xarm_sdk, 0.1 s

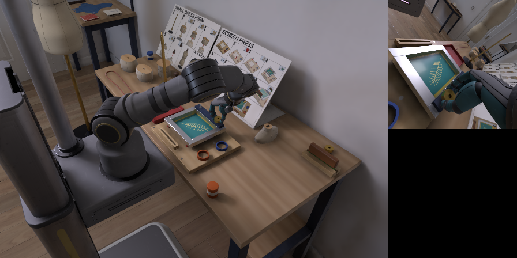R 466 67 79, 0 -1 -100, -19 98 -1, 23, tips 14 21 105, 18 56 105, 3 57 105. Base. Camera -99 -613 762, 42 64 -64, 83 -56 0
arm.set_servo_cartesian([465.8, 67.1, 78.6, -179.6, 0.1, -169.1])
arm.set_gripper_position(243)
arm.move_thumb(13.5, 21.2, 104.6)
arm.move_index(18.3, 56.4, 105.5)
arm.move_middle(3.0, 57.2, 105.1)
base.move(0.0, 0.0, 0.0)

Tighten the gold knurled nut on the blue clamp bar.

arm.set_servo_cartesian([466.2, 67.0, 78.5, -180.2, 0.1, -209.6])
arm.set_gripper_position(88)
arm.move_thumb(13.6, 37.7, 100.1)
arm.move_index(17.2, 46.4, 102.6)
arm.move_middle(3.3, 52.0, 103.5)
base.move(-0.1, 0.1, 0.0)
